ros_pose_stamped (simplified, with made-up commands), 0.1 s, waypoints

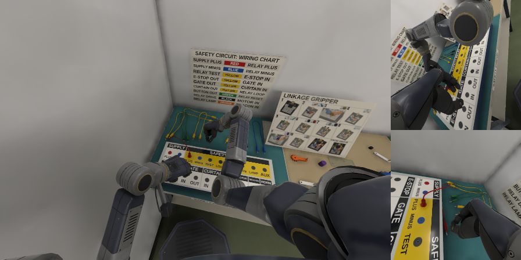R 509 -163 90, -21 14 -97, 78 62 -8, 0, tips 14 39 125, 17 50 125, 7 44 74, -10 40 66, -21 39 59. L 319 5 154, 15 4 -99, -38 92 -2, 24, tips 15 -27 124, 24 -66 125, 6 -66 125, -10 -40 66, -22 -39 59. Base. Head -11 52. Camera 107 -15 707, 61 -12 -78, -19 -98 0
right_pose: {position: {x: 0.5089, y: -0.1634, z: 0.0899}, orientation: {x: -0.433, y: -0.892, z: -0.018, w: 0.129}}
right_gripper: {position: 0.0000}
right_thumb: {thumb_x: 0.0144, thumb_y: 0.0387, thumb_z: 0.1249}
right_index: {index_x: 0.0173, index_y: 0.0502, index_z: 0.1252}
right_middle: {middle_x: 0.0066, middle_y: 0.0437, middle_z: 0.0738}
right_ring: {ring_x: -0.0099, ring_y: 0.0404, ring_z: 0.0657}
right_little: {little_x: -0.0209, little_y: 0.0392, little_z: 0.0594}
left_pose: {position: {x: 0.3193, y: 0.0050, z: 0.1536}, orientation: {x: -0.196, y: 0.977, z: 0.005, w: 0.078}}
left_gripper: {position: 0.0241}
left_thumb: {thumb_x: 0.0153, thumb_y: -0.0271, thumb_z: 0.1245}
left_index: {index_x: 0.0237, index_y: -0.0663, index_z: 0.1255}
left_middle: {middle_x: 0.0061, middle_y: -0.0663, middle_z: 0.1253}
left_ring: {ring_x: -0.0098, ring_y: -0.0399, ring_z: 0.0659}
left_little: {little_x: -0.0217, little_y: -0.0388, little_z: 0.0595}
base: {forward: 0.0000, left: 0.0000, turn_left: 0.000}
head: {pan: -0.192, tilt: 0.899}

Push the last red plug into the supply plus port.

right_pose: {position: {x: 0.5083, y: -0.1614, z: 0.0902}, orientation: {x: -0.360, y: -0.923, z: -0.021, w: 0.130}}
right_thumb: {thumb_x: 0.0145, thumb_y: 0.0422, thumb_z: 0.1240}
right_index: {index_x: 0.0169, index_y: 0.0517, index_z: 0.1250}
right_middle: {middle_x: 0.0066, middle_y: 0.0437, middle_z: 0.0740}
right_little: {little_x: -0.0215, little_y: 0.0393, little_z: 0.0588}
left_pose: {position: {x: 0.3188, y: 0.0050, z: 0.1530}, orientation: {x: -0.196, y: 0.977, z: 0.007, w: 0.082}}
left_gripper: {position: 0.0248}
left_thumb: {thumb_x: 0.0154, thumb_y: -0.0270, thumb_z: 0.1246}
left_index: {index_x: 0.0237, index_y: -0.0662, index_z: 0.1255}
left_middle: {middle_x: 0.0062, middle_y: -0.0666, middle_z: 0.1255}
left_ring: {ring_x: -0.0099, ring_y: -0.0402, ring_z: 0.0658}
left_little: {little_x: -0.0215, little_y: -0.0387, little_z: 0.0595}
base: {forward: 0.0003, left: 0.0004, turn_left: 0.000}
head: {pan: -0.190, tilt: 0.898}
